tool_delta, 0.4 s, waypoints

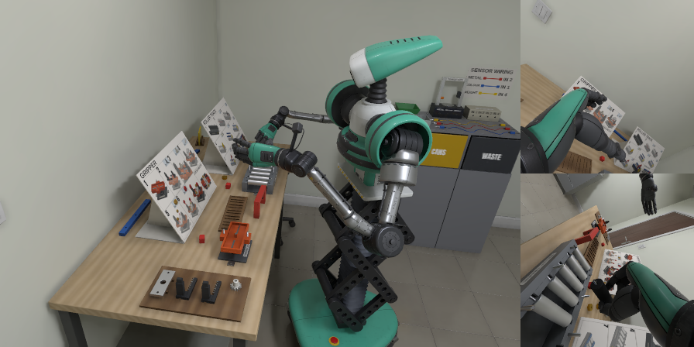R 14 703 1564, -56 82 -12, -13 -23 -96, 11, tips 13 27 124, 16 61 125, 6 45 62, -10 43 56, -22 42 51. L -9 460 1095, -25 10 96, 97 2 25, 96, tips 15 12 123, 21 -106 124, 4 -106 125, -13 -107 122, -28 -104 102. Base. Camera 1686, 1 47 88, 100 -3 0

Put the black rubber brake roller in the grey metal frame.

R533424506504498499489t502516496i502486495m500500501r500500500l501498501 L500500500500500500500
